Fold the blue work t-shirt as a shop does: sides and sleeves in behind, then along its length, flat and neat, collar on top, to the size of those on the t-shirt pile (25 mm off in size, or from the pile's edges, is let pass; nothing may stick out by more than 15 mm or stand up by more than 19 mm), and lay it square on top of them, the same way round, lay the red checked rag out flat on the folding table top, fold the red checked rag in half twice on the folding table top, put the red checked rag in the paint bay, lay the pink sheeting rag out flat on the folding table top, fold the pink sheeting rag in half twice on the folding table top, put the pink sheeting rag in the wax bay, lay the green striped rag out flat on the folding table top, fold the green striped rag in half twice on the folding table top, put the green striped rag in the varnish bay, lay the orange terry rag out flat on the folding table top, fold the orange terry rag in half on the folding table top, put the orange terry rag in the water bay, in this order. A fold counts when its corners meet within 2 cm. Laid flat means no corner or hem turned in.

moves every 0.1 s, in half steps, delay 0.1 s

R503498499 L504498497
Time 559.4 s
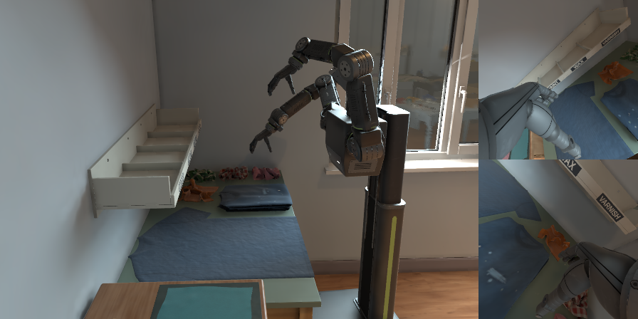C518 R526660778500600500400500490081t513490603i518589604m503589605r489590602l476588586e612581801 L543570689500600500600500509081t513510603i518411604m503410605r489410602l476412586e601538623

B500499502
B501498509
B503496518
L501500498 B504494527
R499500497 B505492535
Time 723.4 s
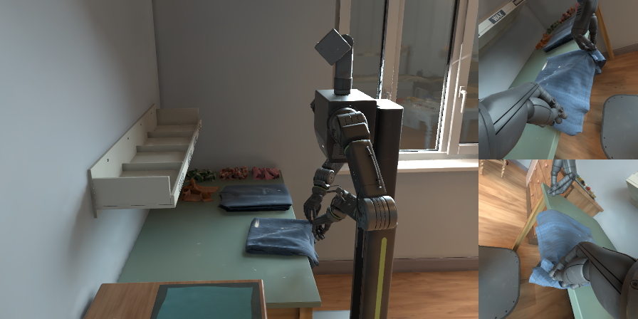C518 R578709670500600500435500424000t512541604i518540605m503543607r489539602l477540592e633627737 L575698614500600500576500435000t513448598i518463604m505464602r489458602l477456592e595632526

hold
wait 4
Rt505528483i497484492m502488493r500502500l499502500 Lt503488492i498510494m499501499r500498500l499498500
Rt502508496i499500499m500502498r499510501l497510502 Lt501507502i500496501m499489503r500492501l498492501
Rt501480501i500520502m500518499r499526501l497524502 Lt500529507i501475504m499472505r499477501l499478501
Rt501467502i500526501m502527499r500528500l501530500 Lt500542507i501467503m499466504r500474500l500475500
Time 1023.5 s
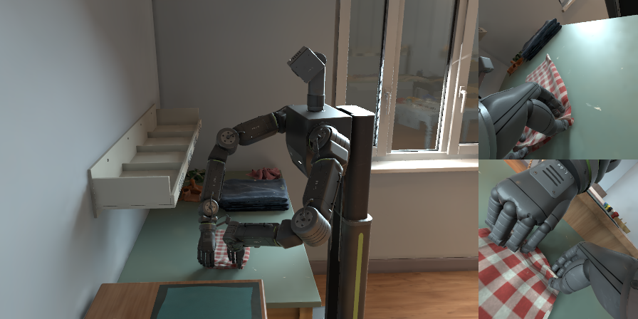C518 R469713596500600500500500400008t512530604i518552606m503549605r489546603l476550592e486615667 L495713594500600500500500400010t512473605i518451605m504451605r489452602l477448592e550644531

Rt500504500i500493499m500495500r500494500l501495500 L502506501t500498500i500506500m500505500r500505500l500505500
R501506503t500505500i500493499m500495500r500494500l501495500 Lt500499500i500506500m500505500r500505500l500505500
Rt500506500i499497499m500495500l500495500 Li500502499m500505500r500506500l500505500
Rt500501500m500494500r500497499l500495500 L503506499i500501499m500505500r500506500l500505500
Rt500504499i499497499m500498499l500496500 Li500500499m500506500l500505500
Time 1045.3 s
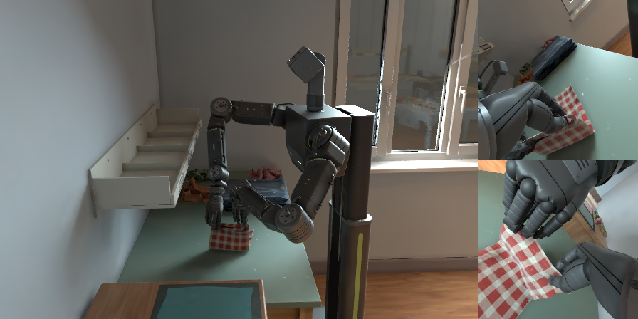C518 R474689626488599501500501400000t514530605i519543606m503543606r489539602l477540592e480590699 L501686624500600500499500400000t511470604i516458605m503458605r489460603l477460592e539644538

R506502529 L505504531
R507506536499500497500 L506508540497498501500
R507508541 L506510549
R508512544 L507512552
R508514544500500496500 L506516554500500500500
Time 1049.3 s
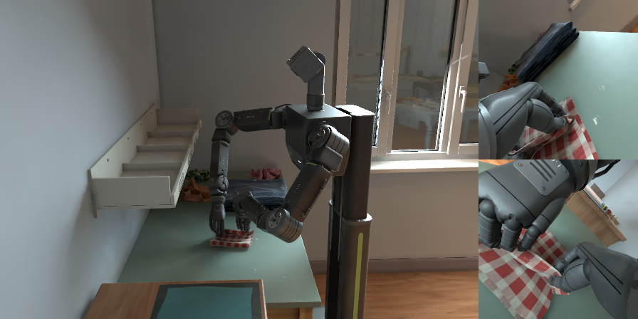C518 R476709651500600500500500400000t514530605i519543606m503543606r489539602l477540592e487610722 L504709653500600499500499400000t511470604i516458605m503458605r489462603l477460592e534659563

Re545572554
Re551578551
R501500503t500515495i498490496e551576542
R500504509502500501500t500506498i498500500m500504500r499508502l497508502e538556527 L503506504504500502500t503494498i501501500m500496500r499492501l498494501
R500508513506500501500t499488501i500517502m500516501r499521502l496522503e522530515 L502510510508500502500t502510500i502482502m500483501r497478501l497480502
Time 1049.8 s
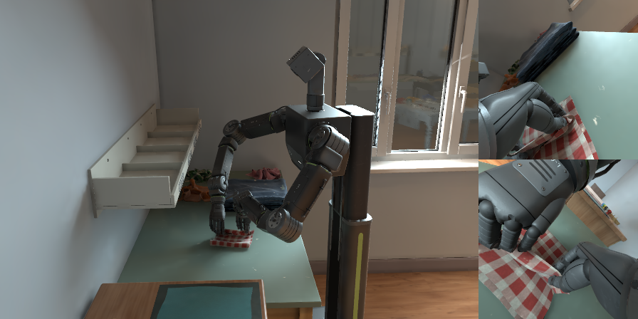C518 R476709652500600501500501400002t514531605i519545606m503545606r489542603l475544593e496625732 L504709654500600500500500400000t511469604i517457606m503456606r489458603l476457592e534659563

R500508518509500500500t499476500i499527500m500526501r500529501l499531500e506508505 L503510517513500501500t502521500i501475500m500476500r500470500l500469500
R501506521512500499500t499473500i499526499m500526500r500524499l502525498 L502508519515500500500t501525501i500474499r501476499
R503500521513500500500t500483499m500516499r501514499l503514497 L503504521518500500500t500522499i500484498m501487499
R505498522515500500500t500493499i499509498m500508498r501509499l503506499 L503500521520500500500t500515498i500492498m500492499r501495499l502494499
R505496522515500500500 L503496521518500500500t500510498m500495500
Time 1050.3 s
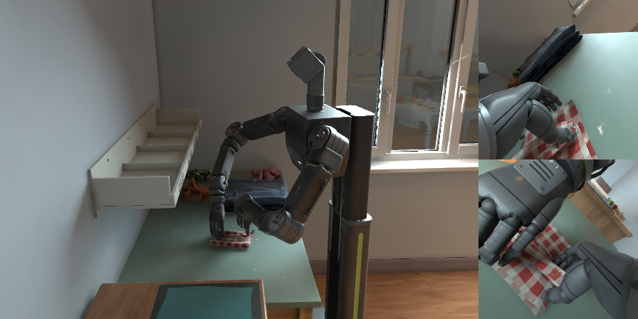C518 R476710657500600510500510400055t513505604i517573606m503573605r489572603l477574592e497625733 L504711658500599512500512401054t513497603i518430606m503431605r489430602l477427592e536661564

R504496524511500501500 L504496520515500500500t500505499
R506496525507500499500l500501500 L504498520t500501500
R505498527 L504498520t500497501
R505498527 L504500520t500496501l500499499
R505498527 L504500520t500495501
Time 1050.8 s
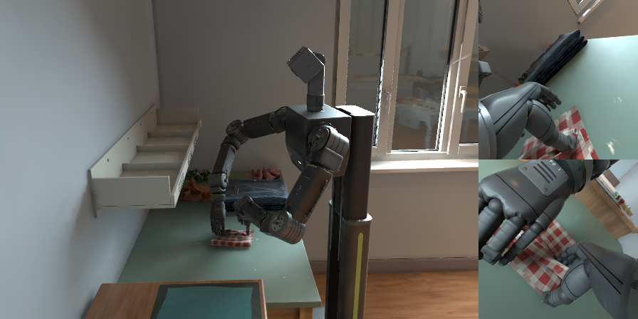C518 R477710662501599514500514401056t513505604i517574605m503574605r490574603l477575592e498623736 L504710663500599517500517401056t513498604i518430605m503429605r489429602l477427592e536662566

R506498525 L506500520t500495501l500501500
R505498527 L506498520t500494501l500501500
R503500526 L505500518
R503500528 L505500518t500495500
R503500526 L505500518
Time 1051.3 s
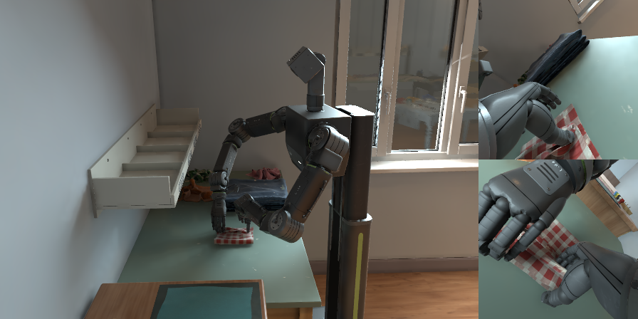C518 R477710668501599514500514401056t513505604i517574605m503574605r490574603l477575592e501622740 L505710667499599517500517401050t512492605i518430605m503429605r489429602l477428592e536663570

R504500524 L505500518
R504500524 L505500518
R505500522 L505500518
R507500523 L506500516
R506500525 L506500516
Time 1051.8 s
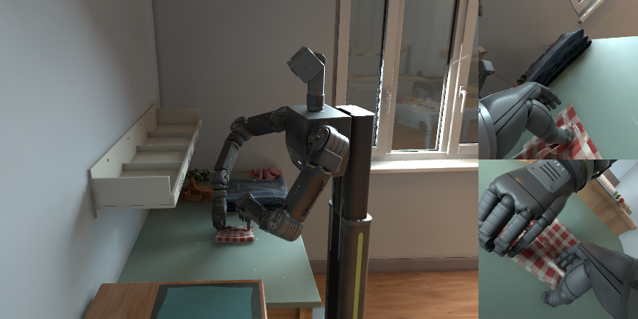C518 R478710673501599514500514401057t513505604i517574605m503574605r490574603l477575592e503621743 L505710670499599517500517401049t512491604i518430605m503429605r489429602l477428592e536664573

R506498525 L507500514t501500500
R507496523 L507498514
R505484518 L506486511t501501500
R505472513 L505472509
R500460509 L504460506
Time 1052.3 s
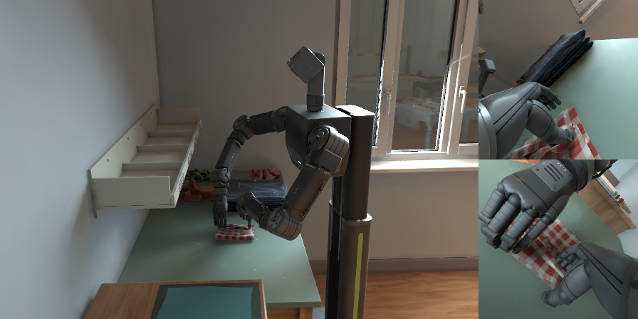C518 R479709678501599514500514401057t513505604i517574605m503574605r490574603l477575592e506619747 L506709673499599517500517401049t513491604i518430605m503429605r489429602l477428592e535664575

R500456504 L505456504t500501500
R503454504 L504454502
R504456502 L503456499
R504468500 L503468499
hold
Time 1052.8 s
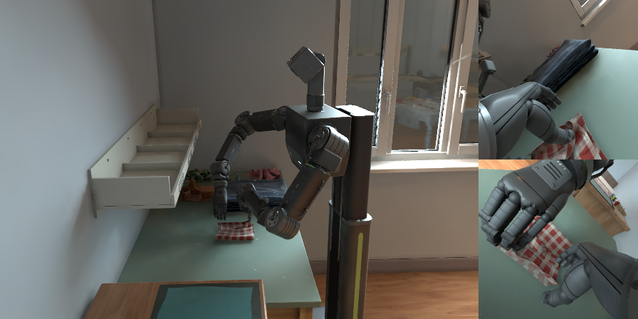C518 R479700679500599514500514401057t513505604i517574605m503574605r490574603l477575592e508615750 L506700674499599517500517401050t513492604i518430605m503429605r489429602l477428592e533663575

hold
hold
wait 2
R501496498t500495500i500505500m500505500r500506500l500505498 L501496494503498499500t499495500i500506500m500505500r500505500l500505500
Rt500489500i500511500m500511500r500511500l500507497 L500492487
R502494496t500489500i500508500m500511500r500511499l500507497 L498488477504496500500t500495500m500505500r500505500l500505500
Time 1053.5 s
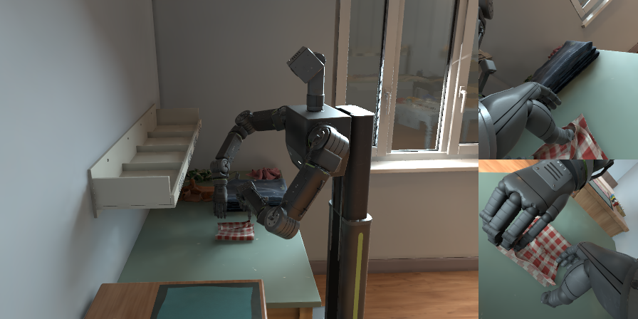C518 R479699679501599514500514401066t513500605i517579606m503579605r490579603l477578591e508615750 L506699673500598517500517402043t512489604i518434605m503433606r489433602l477432592e533663574

R504496497499500502500i500507500l500506497 L496486470506494501500t500496500i500505500m500505500r500505500l500505500
R504494495l499506497 L493484459509490500500t500496500i500504500m500506500r500505500l500505500
R507494494r500501500 L491484449512488499500t500496500i500504500m500506500r500505500l500505500
R508496493l499504498 L485488442513484500500t500496500i500504500m500506500r500505500l500505500
R509498491497500501500 L484494440515482500500t500496500i500504500m500506500r500505500l500505500
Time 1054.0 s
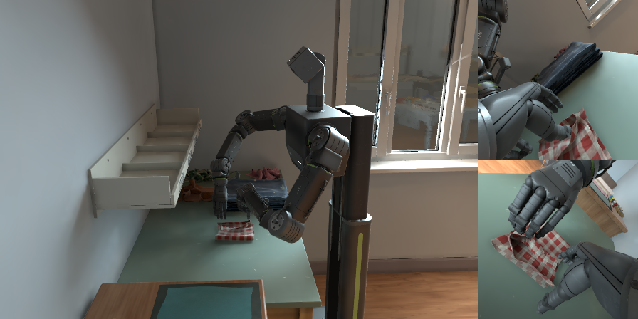C518 R479698678500599513500513401080t513493604i517586605m503586605r490586602l477584588e509615750 L504696664498597525509525403029t513483604i518441605m503442606r489441602l477440592e537662565

R510498489 L480502440517478501500t500496500i500504500m500506500r500505500l500505500
R511498490496500500500 L479506442517476501500t500496500i500504500m500506500r500506500l500505500
R514498489 L477508445518474504500t500496500i500504500m500506499r500506500l500505500
R518498486496500500500 L476512447518474504500t500495500i500504500m500506499r500506500l500505500
R521498483 L476518451517476506500t500495500i500504500m500504500r500505500l500505500
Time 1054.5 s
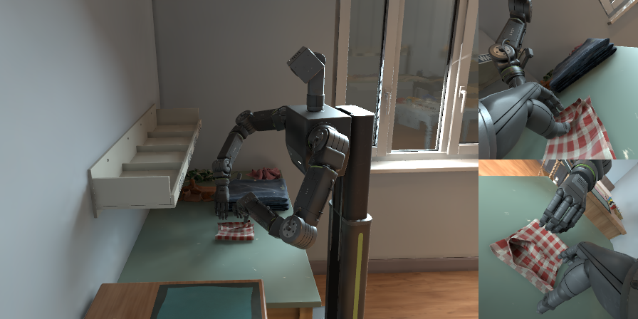C518 R481698676500599511500511401080t513493604i517586605m503586605r490586602l477584588e509615751 L499697654492593535523536409017t513477605i518446605m503450605r489449602l477447592e546662554

R526500481 L475524453515478505500t500495500i500504500
R534502478498500499500 L480532462509484504500t500495500i500504500
R544506476 L486538469t500495500i500504500l500501500
R547514475 L490544478502496501500t500497500i500501500m500501500
R544522476 L494546484t500493498i500503499m500502499
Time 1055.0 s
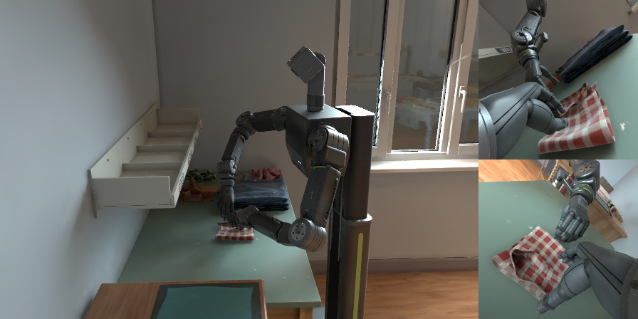C518 R489700671500600510500510400080t513493604i517586605m503586605r490586602l477584588e509617750 L495705646486591540531542415006t513470605i518451605m503452605r489452602l477450592e551661550

R533530482 L496542489t500498500i500501500m500501500
R519534487 L500532496m500499500
R510532493 L500522500t500502501m500499500
R505524498e492508489 L499512502
R503514499
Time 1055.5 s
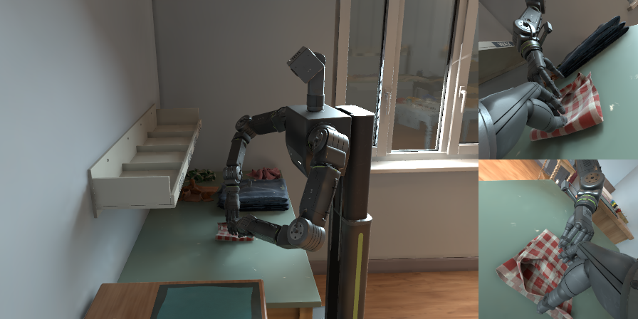C518 R492706669500600509500509400080t513493604i517586605m503586605r490586602l477584588e508621748 L494710645486591540531542415004t513469605i518452605m503452605r489452602l477450592e550661551

hold
L503500499
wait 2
L503500499
L503502499
L503504499
L502506501
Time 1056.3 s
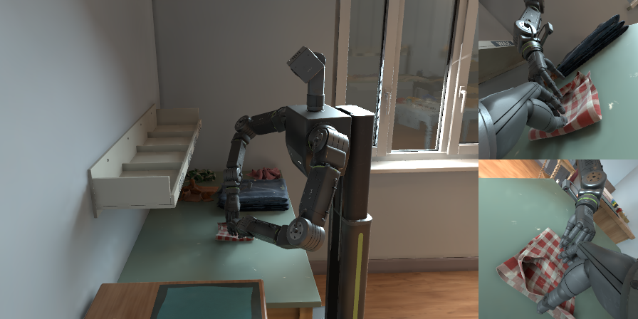C518 R492707669500600509500509400080t513493604i517586605m503586605r490586602l477584588e508621748 L494711645486591540531542415004t513469605i518452605m503452605r489452602l477450592e550661551

L500506500
L500506500
hold
hold
L503502499t500503500
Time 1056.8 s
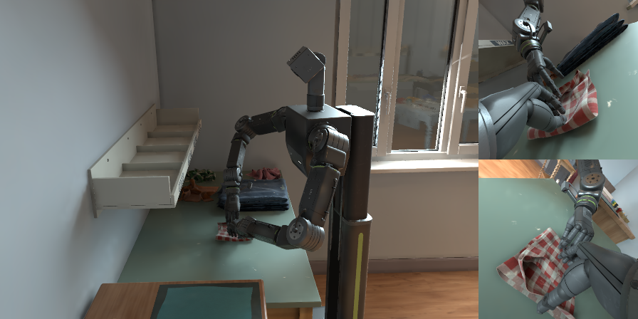C518 R492707669500600509500509400080t513493604i517586605m503586605r490586602l477584588e508621748 L494712646486591540531542415002t513467604i518452605m503452605r489452602l477450592e549661551

Lt500504501
hold
Lt500505501
hold
Lt500506501
Lt500506502
R503506499 L503502499t500506502
R502512501499502502500 Lt500507502
R501518503 L503504499t500507502
R500520504
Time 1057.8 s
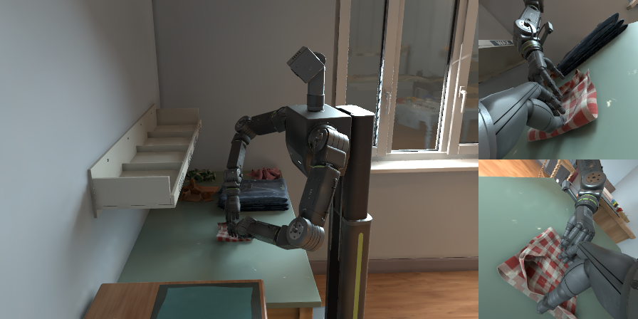C518 R492709670500600509499509400080t513493604i517586605m503586605r490586602l477584588e508622748 L494712646486591540531542415002t512467604i518452605m503452605r489452602l477450592e549661551

R501518507 Lt500508502
R501516512
R501510516 Lt500509502
R501504521
R501500522
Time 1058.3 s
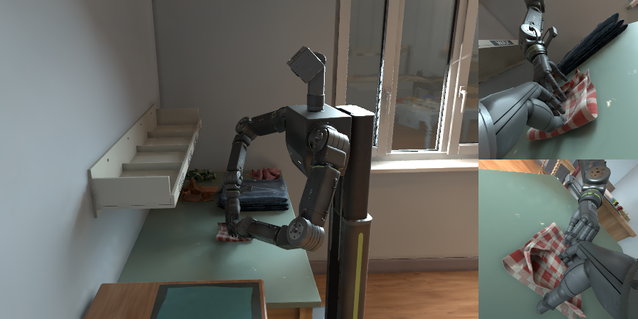C518 R492711672500600509499509400080t513493604i517586605m503586605r490586602l477584588e509622748 L494712646486591540531542415002t512467604i518452605m503452605r489452602l477450592e549661551

R498498523 Lt500510502
R496498522
R494498522 Lt500510503
R494500522 Lt500511503
R493500521
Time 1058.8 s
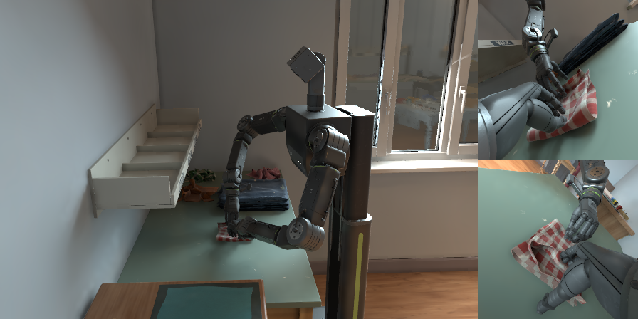C518 R491711677500600509499509400080t513493604i517586605m503586605r490586602l477584588e511620750 L494712646486591540531542415002t512467605i518452605m503452605r489452602l477450592e549661551

R491500520 Lt501511502
R489500519 Lt501512502
R489500519
R491498520 L503502499
R491498520 Lt500512502
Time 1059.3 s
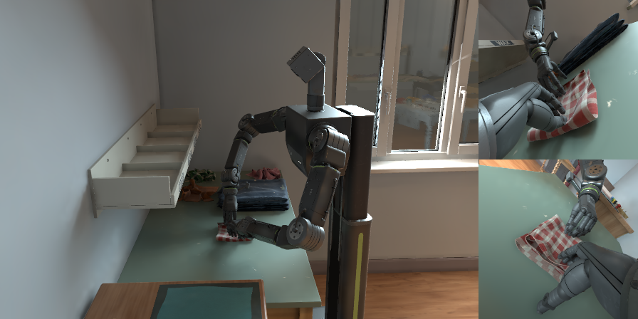C518 R489711681500600509499509400080t513493604i517586605m503586605r490586602l477584588e512619752 L494712646486591540531542415003t513468604i518452605m503452605r489452602l477450592e549661551

R489498519 L503504499t500512502
R489500519e499492502 Lt500512502
R487500518
R487498518 L504504497
R487498518 Lt500512502
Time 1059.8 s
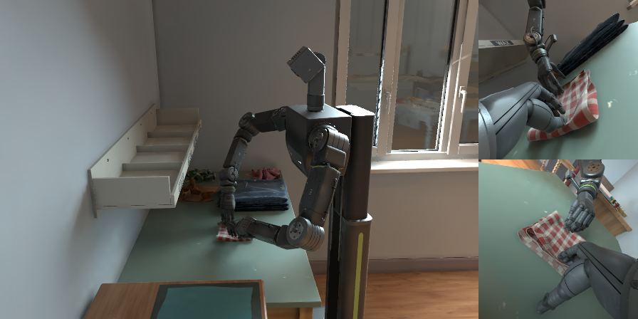C518 R486711686500600509499509400081t513493604i518586605m503586605r490586602l477584588e513618753 L494712646486591540531542415004t513469604i518452605m503452605r489452602l477450592e549661551

R489498519i500499500m500499501
R489500519
R490500517
R488500516
R488500516m500497500
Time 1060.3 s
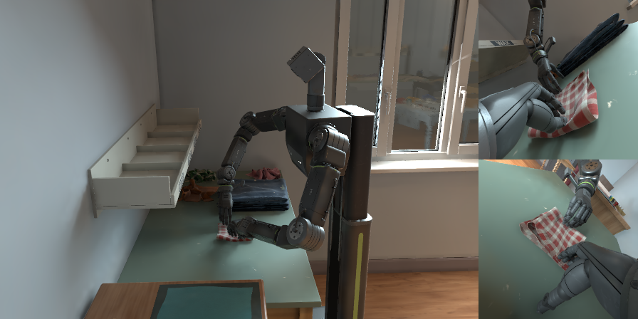C518 R483711689500600509499509400081t513493604i517585605m504587605r490586602l477584588e514617754 L494712646486591540531543415004t513469604i518452605m503452605r489452602l477450592e549661551

R489498519 Lt500512502
R489498519m500497500
R490496517
R494484513
R496472509m500501500
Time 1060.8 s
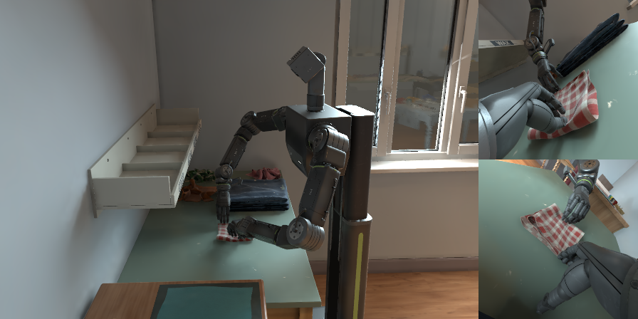C518 R481710693500600509499509400079t513493604i517585605m504584605r490586602l477584588e515617755 L494712646486591540531542415004t513469604i518452605m503452605r489452602l477450592e549661551

R499462506
R500460504
R501470503
hold
hold
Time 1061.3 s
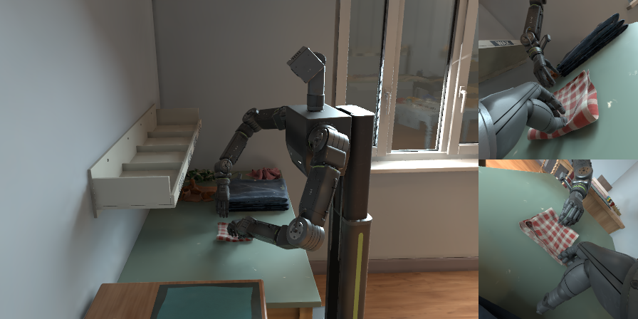C518 R481704694500600509499509400080t513493604i517585605m504585605r490586602l477584588e517614757 L494712646486591540531542415004t513469604i518452605m503452605r489452602l477450592e549661551

hold
hold
R499498479t500506500i500494500m500494500r500494500l500495502
R499498460503498499500t500511500i500489500m500489500r500489500
R498498444t500505501i500498501m500499500r500494500
R498498437t500499500i501500500m500499500r500499500l500498501 L502504496t501511502
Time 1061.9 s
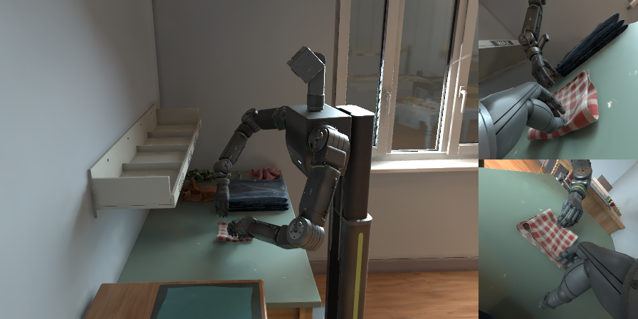C518 R480704688500600510500510400066t513501605i517579606m504579605r490578602l477577591e515615755 L494712646486591540531542415004t513469604i518452605m503452605r489452602l477450592e549661551

R496498437503500499500t500502500i500497500m500497500r500497500
R496498437504500500500t500501499i500499499m500495500 Lt501511503
R497500439t500502499i500498499m500496500e457506464 Lt500510503
R498504444t500502500i500498500r500499500
R498520462t500505500m500498500
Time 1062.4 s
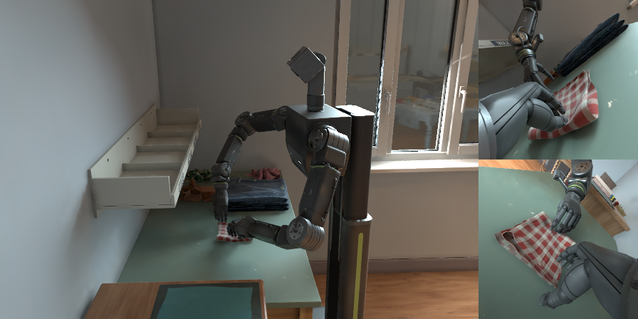C518 R479705676500599512500512401061t513502605i518576605m504575605r490575602l477577591e507617748 L494712646486591540531542415003t513468605i518452605m503452605r489452602l477450592e549661551

R500536480t500502500m500499500 L503504499
R501538498t500505500i500498500m500499500
R500530509t500499500i500500499 Lt499512501
R500516515
R500506520i500501500 L503502499
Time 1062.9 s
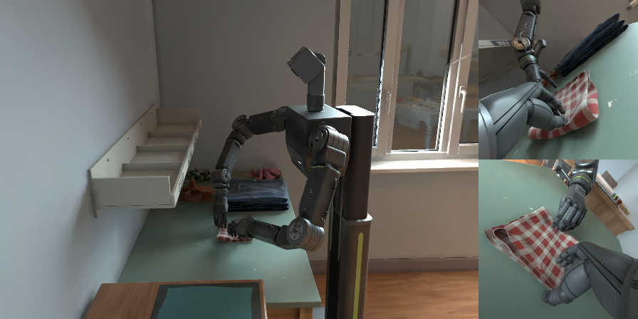C518 R479711676500599512500512401057t513505605i518574605m504574605r490575602l477577591e505620745 L494712646486591540531542415004t513469605i518452605m503452605r489452602l477450592e549662551

R499502522m500501500
R500500524 L504504497
R500500524
R500500524 L504504497t499509501
R498500523m499499500
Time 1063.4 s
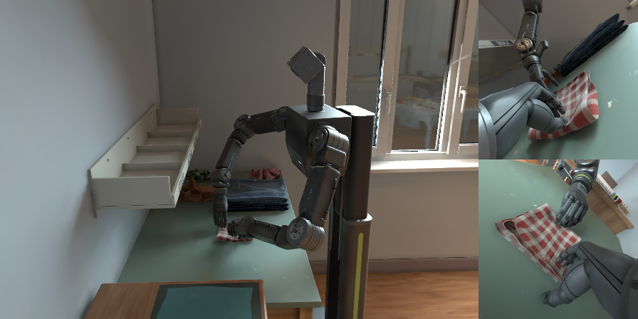C518 R478711681500599512500512401059t513504605i518575605m504576605r490575602l477577591e507619748 L494712646486591540531542415005t513470604i518452605m503452605r489452602l477450592e549662551

R498498523 Lt499509502
R498500523
R498500523
R498502523 L503504499t500508502
R498502523m500499500
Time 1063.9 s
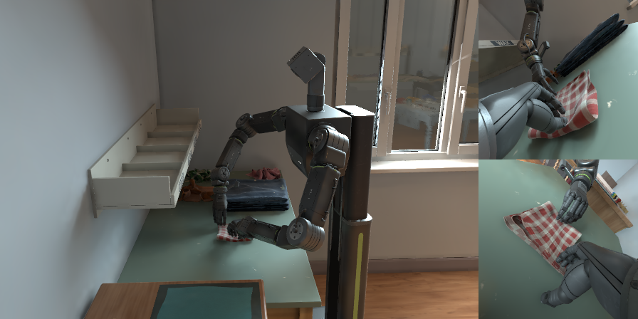C518 R477711686500599512500512401059t513504605i518575605m503575605r490575602l477577591e509619750 L494712646486591540531542415004t513469604i518452605m503452605r489452602l477450592e549662551

R499502522
R499498522m500498500 Lt500508502
R499488517i500499500
R499474513m501499500
R499462506m501501500
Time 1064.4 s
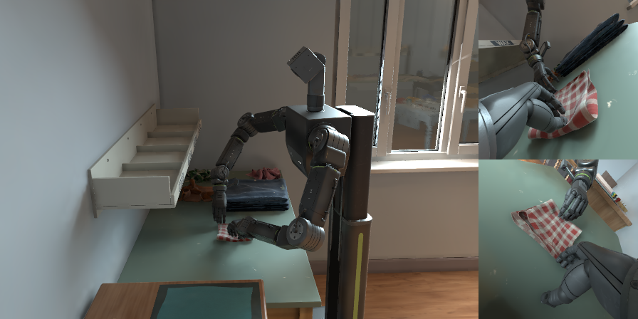C518 R477710690500599512500512401058t513504605i518575605m503574605r490575602l477577591e512618752 L494712646486591540531542415004t513469605i518452605m503452605r489452602l477450592e549662551

R501460503m500501500
R502470501 Lt500507501
hold
hold
hold
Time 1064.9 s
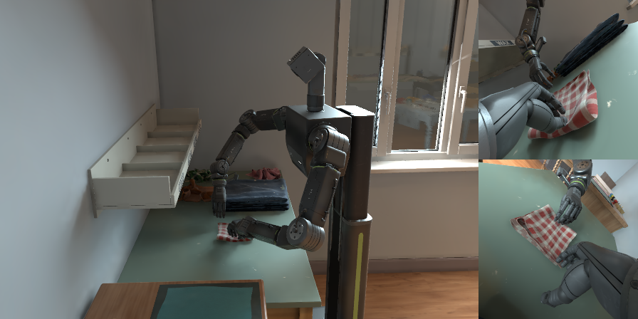C518 R477705691500599512500512401058t513504605i518575605m503574605r490575602l477577591e513615754 L494712646486591540531542415004t513469604i518452605m503452605r489452602l477450592e549662551

hold
R518496489500504500500 Lt500507502
R534496478502510501500
R548494472502514501500
R552494469500514500500
R555494468500514500500
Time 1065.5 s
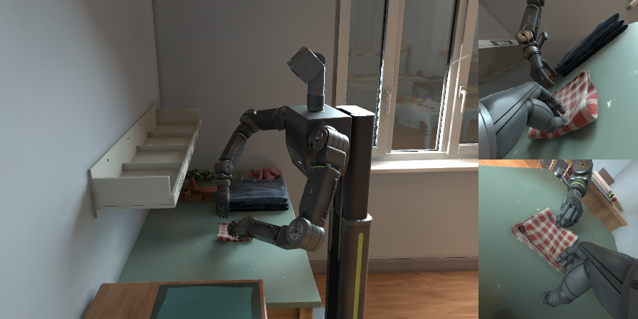C518 R484704686501599513493513401058t513504605i518575605m503574605r490575602l477577591e515614755 L494712646486591540531542415004t513469604i518452605m503452605r489452602l477450592e549662551

R555494468500516500500e507500503
R555494466500516500500e505502503
R554494464498516499500e510512502
R550496464498514499500e532540508
R545496466498512499500e557568511
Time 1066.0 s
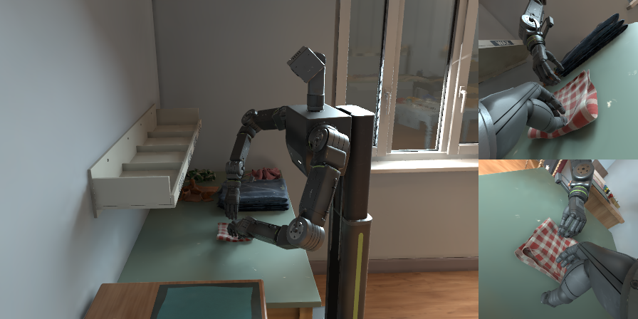C518 R495703679503599512482512402058t513504605i518575605m503574605r490575602l477577591e517617756 L494712646486591540531542415004t513469604i518452605m503452605r489452602l477450592e549661551

R542498471500512500500e580590509 Lt500507502
R543498474500514500500e598600504
R546498477502516501500e606602494
R549496476502516501500e611598485
R550498479502516501500e608588477 Lt500507501
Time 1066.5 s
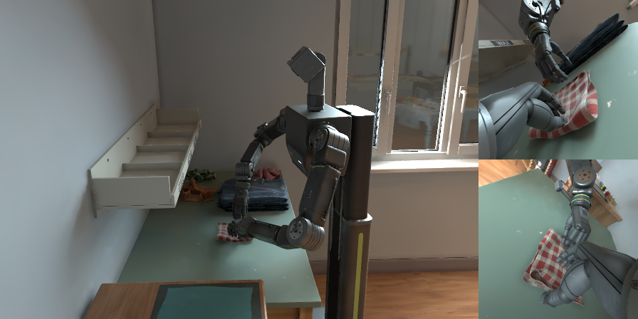C518 R503702674504599512474513404058t513504605i518575605m503574605r490575602l477577591e535636756 L494712645486591540531542415004t513469605i518452605m503452605r489452602l477450592e549661551

R547506480502516501500e596572474
R541518484502514501500e581558474
R527534489e564548472
R515544496e552540474
R507542503e540528481
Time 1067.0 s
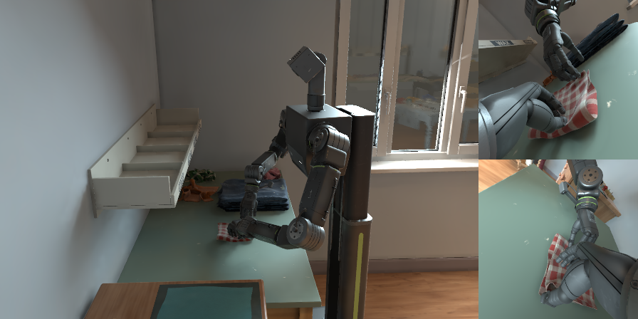C518 R510707671505599512466513407058t513504605i518575605m503574605r490575602l477577591e552648751 L494712646486591540531542415004t512469604i518452605m503452605r489452602l477450592e549661551

R505530509e531514490
R506518516e525502498
R506508520e522494506
R505502522e520490509
R504500524e520490509
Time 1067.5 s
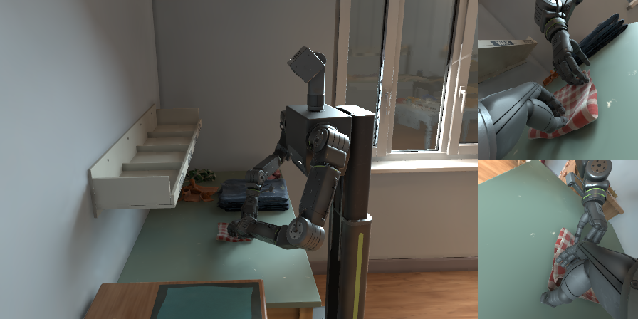C518 R511711675505599512467513407058t513504605i518575605m503574605r490575602l477577591e557649750 L494712646486591540531542415004t512469604i518452605m503452605r489452602l477450592e549661551

R504498524e520490509
R504498524e520490509
R505498522e518488508
R505500522e519490507
R505500522e519490507
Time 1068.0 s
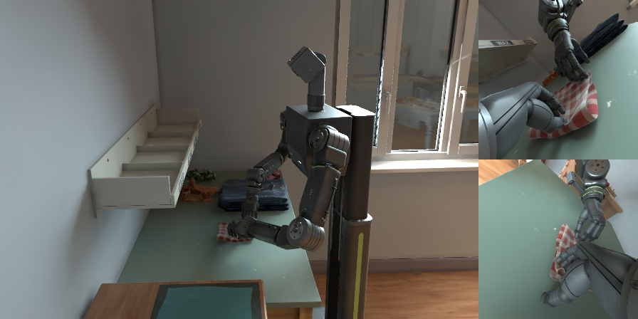C518 R512711680505599512466513407058t513504605i518575605m503574605r490575602l477577591e561647752 L494712646486591540531542415004t512469604i518452605m503452605r489452602l477450592e549661551

R505500522e520492505
R505500522e520490505
R507500523e522490506 Lt501507501
R507500523e522490506
R509500524e519488507 Lt501506502
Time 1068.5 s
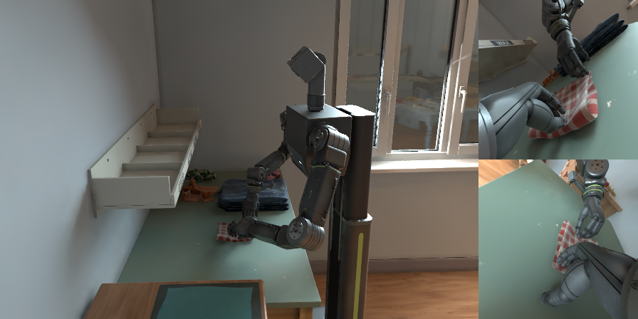C518 R513711685505599512467513407058t513504605i518575605m503575605r490575602l477577591e565645753 L494712646486591540531542415004t513469604i518452605m503452605r489452602l477450592e549661551

R507500523e514484509
R505498522e508482511
R503488517e503480512
R504478511e500480515
R504468506
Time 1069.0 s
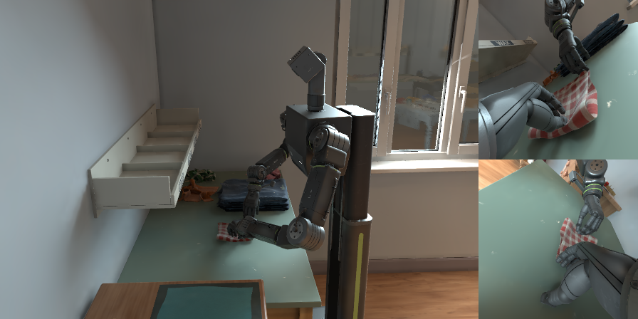C518 R513709688504599512466513407058t513504605i518575605m503575605r490575602l477577591e567641756 L494712646486591540531542415004t513469605i518452605m503452605r489452602l477450592e549661551

R503466504
R503464504
R501468503e506490505 Lt501507501
R502478501e508496502
R502488501e507500499
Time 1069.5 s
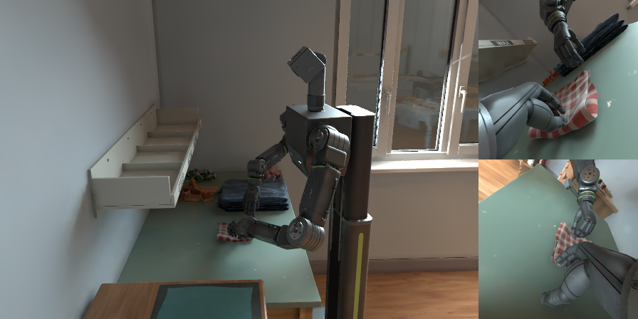C518 R514703689504599512466513407058t513504605i518575605m503575605r490575602l477577591e567638758 L494712645486591540531542415004t513469604i518452605m503452605r489452602l477450592e549661551

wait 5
R500500500
hold
hold
R500498500r500499500 Lt501508502i500499500m500499500r500499500l500499500
R500492500497502501500t500506500i500494500m500494500r500494500l500494501 L503500499t500514501i500493500m500493500r500493500l500493500
R498484499496506503500t500511500i500488500m500488500r500488500l500489501 L501494498t500522501i500488500m500488500r501490500l500490500
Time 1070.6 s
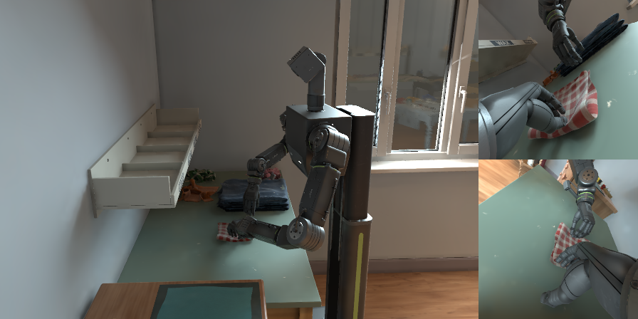C518 R513702689505599512466513407056t513505605i518573605m503574605r490573602l477575592e567638758 L494712646486591540531542415006t513470604i518451605m503451605r489450602l477449592e549661551

R497472501494512504500t500511500i500488500m500488500r500488500l500488500e526496497 L501486498t500526500i500487500m500487500l500490500
R496462500492516503500t500502500i500499500m500499500r500495500l500495499e542508486 L502480496t500525499i500491500m500491500r500491500l500491500
R490452502489522504500t500505499i500498499m500499499r500496500l500497500e556518475 L503476495t500521499l500494500
R486448502489526506500t499500500i500497500m500497500e561526464 L501472494498502499500
R478448510490530507500t500504500e561530458 L498470495496506498500t500506500
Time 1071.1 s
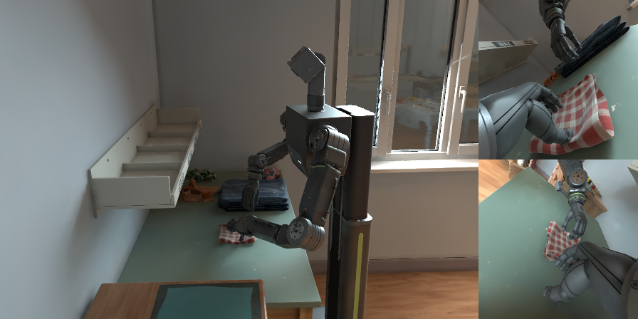C518 R511694690503600505455506411036t513515604i518563605m503564605r490562602l477564592e576640755 L494708645486591540531542415047t513497604i518438605m503438605r489438602l477436592e550661550

R473452516490532507500t500502500i500499500m501500500e555536453 L496472494492510498500t500492501
R467458522490532507500t501509499i500497500m500499500e546540449 L494476493486516498500t500487501
R463462527492532507500t500501500i500499500e537542449 L493480492482522496500t500487500
R462464529492532507500t500505499i500496499m500497499e527534455 L492484494480524495500t500492500
R464468530492534507500t499498500i500501500m500499500e518526466 L492486494480524495500
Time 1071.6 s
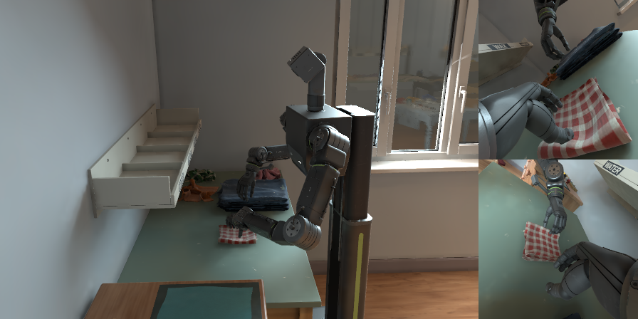C518 R505686693499600499438499422028t513520604i518560605m503561605r490561602l477563592e585647745 L493703644491594533523534409037t513487604i518438605m503438605r489437602l477435592e543657549

R467472529494534508500e515522472 L492490494479522497500
R469474529494534508500e513530462 L492490494481520498500
R469476529494532508500e513538449 L493492492483520499500
R469478528494532508500 L494494493485520500500
R473482525496530509500 L494496493487518499500
